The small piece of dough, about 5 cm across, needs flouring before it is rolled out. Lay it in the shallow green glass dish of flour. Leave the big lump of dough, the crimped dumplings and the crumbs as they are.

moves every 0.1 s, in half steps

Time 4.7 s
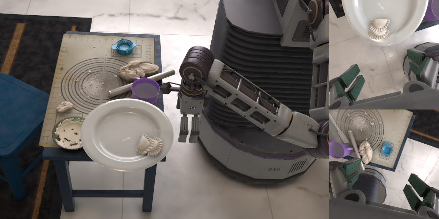C548 R489702573500600500498500600112e545683647 L529726437500600500498500600112e619705412

R501498502 L502496501
R501502502 L502502501
R502514501e499518498 L502514501e496516499
R502526501e499530498 L501526502e496530499
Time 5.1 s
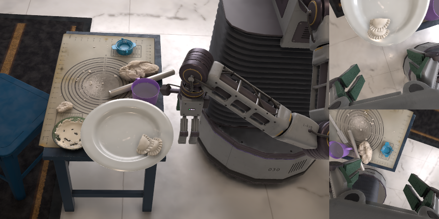C548 R489704573500600500498500600112e545685647 L529729437500600500498500600112e619706412

R502530501e499534498 L501528502e494534500
R501514502e499520498 L499514502e496520501
L502502501
hold
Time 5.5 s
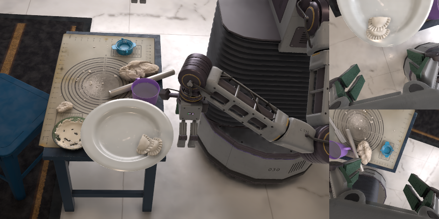C548 R489707573500600500498500600112e545689647 L529732437500600500498500600112e619711412

R502498501
hold
hold
L477492515499498504500e479476486
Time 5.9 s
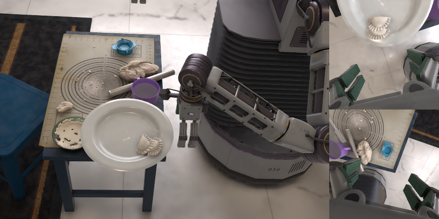C548 R489707573500600500498500600112e545689647 L528732437500600500498500600112e619710412

L455488529498494508500e459452474
L443488534498492508500e448454479
L440490536498492508500
L438490539500494508500
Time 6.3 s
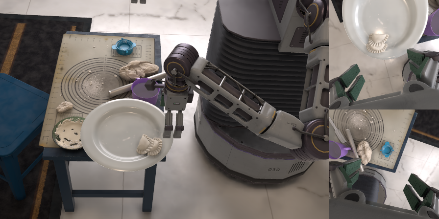C548 R489707573500600500498500600112e545690646 L516730444495600498493502600112e609703409

L430490549500494508500
L425492556499492510500
L418494558499490512500
L412498557497490512500
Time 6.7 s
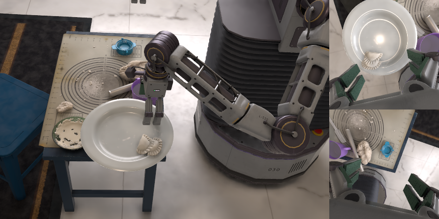C548 R489707573500600500498500600112e545690646 L499730455490599497486502599112e593709418

L409498558497490512500e420496542
L411500559499490512493e426472527
L412500555498490514500e430478535
L412504557498492514485e431496554
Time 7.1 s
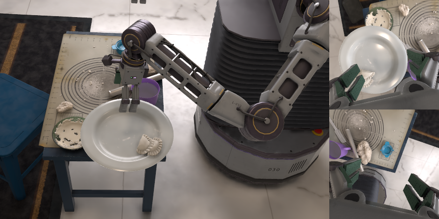C548 R489707573500600500498500600112e545689646 L480731467483598494479502598112e577706426

L413510561499492512500e433504564
L416514558497490512478
L416518556496490514500
L414518557496490514494
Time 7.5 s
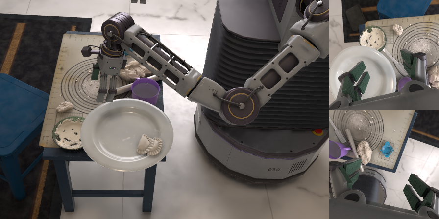C548 R489707573500600500498500600112e545690646 L462735478476597491472502596088e564706439

L414524557499490512500
L412530555499492512492
L415538547496492514500
L419546540496490514492
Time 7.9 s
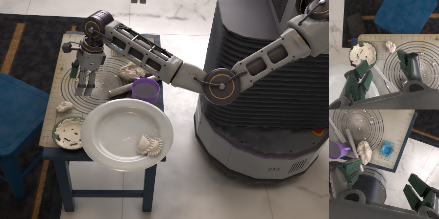C548 R489707573500600500498500600112e545689647 L443743489471595487466502594073e553704455

L429554530498490514500
L444556522498492514500
L461548512497492512500
L474538503497494510500
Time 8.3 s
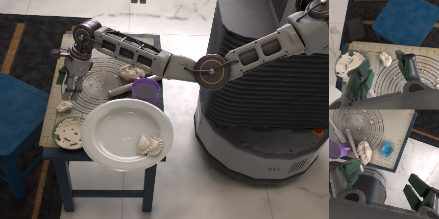C548 R489707573500600500498500600112e545690647 L432754493465592484459501591068e548702468

L488520499498496508500
hold
hold
hold
hold
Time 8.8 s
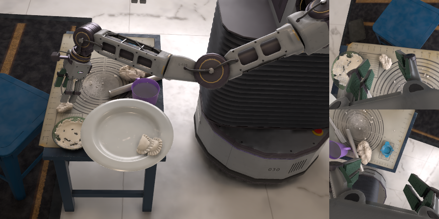C548 R489707573500600500498500600112e545690647 L431756493463591483458500591068e548703470

hold
L502494501
hold
hold
hold
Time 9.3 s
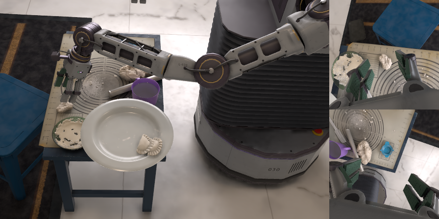C548 R489707573500600500498500600112e545690647 L431756493463591483458500591068e548703470

L495514496
L487534494
L481548493
L481550495502500501500
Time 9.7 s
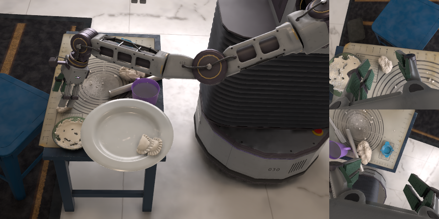C548 R489707573500600500498500600112e545690647 L428763491463591483458500591068e546701474

L485540494
L491526495
L497510497
hold
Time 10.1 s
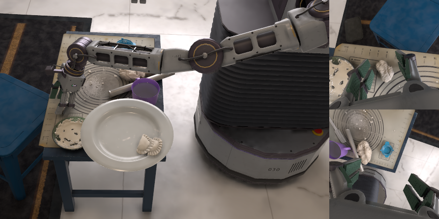C548 R489707573500600500498500600112e545690647 L425770491463591483458500591068e544698481

L504496499
L504494501500500500460
L504496499500500500460
L504498499500500500460
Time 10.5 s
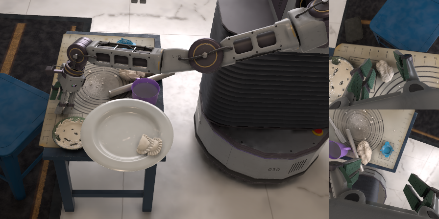C548 R489707573500600500498500600112e545690647 L425770491463591483458500591051e544698481

L504498499500500500470
hold
hold
hold
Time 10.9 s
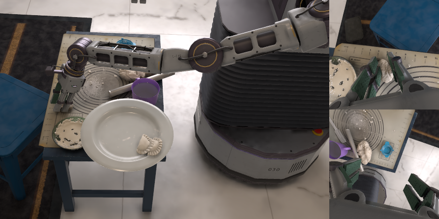C548 R489707573500600500498500600112e545690647 L425770490463591483458500591028e544698481

L504496499500500500492
hold
hold
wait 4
L506496500
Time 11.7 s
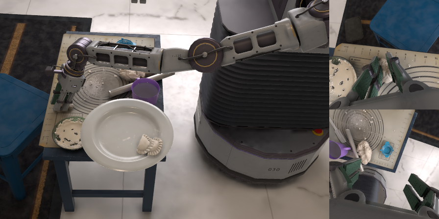C548 R489707573500600500498500600112e545690647 L425770490463592483458500591021e544698481

hold
hold
hold
L507480498501510496500
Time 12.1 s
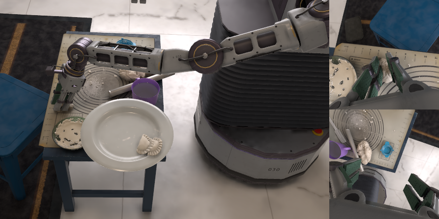C548 R489707573500600500498500600112e545690647 L426770491464592484459500591021e544698481

L508462494500522492500
L512446478501528490500
L515440467503530490500
L523444448503530488500e505490445
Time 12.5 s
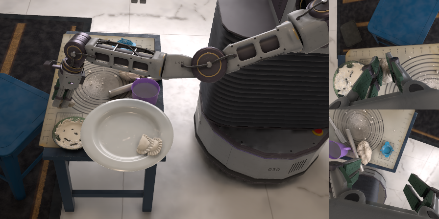C548 R489707573500600500498500600112e545690647 L428759485467594492479501598020e546699472

L527454439502530486500e507484446
L530470429501530488500
L529484425501532488500
L531498425502532486500
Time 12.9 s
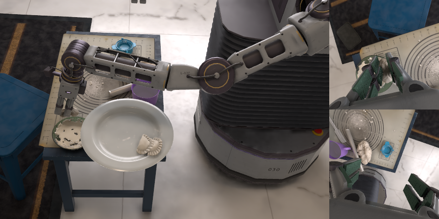C548 R489707573500600500498500600112e545690647 L433754472474596498498502600020e548698460

L529502433501530488500
L524508444501526490500
L516510463501522490500
L509506482
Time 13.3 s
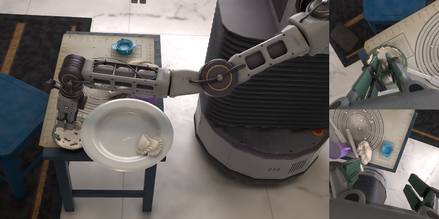C548 R489707573500600500498500600112e545690647 L437757460483598504519500598020e549696456

L505500495501504498500
hold
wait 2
L502494501
hold
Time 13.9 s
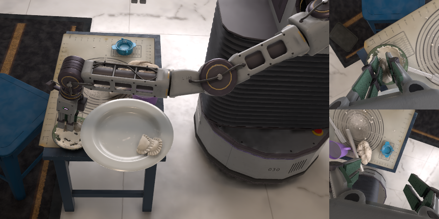C548 R489707573500600500498500600112e545690647 L437757460483598504520500598020e548695456

L499494502
hold
hold
hold
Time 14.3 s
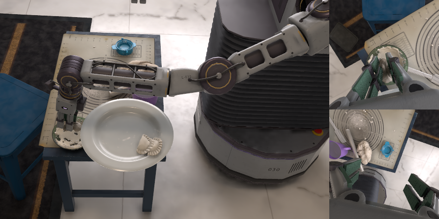C548 R489707573500600500498500600112e545690647 L437757460483598504520500598020e548695457

L504514501
L504534501
L506546502
L504544501
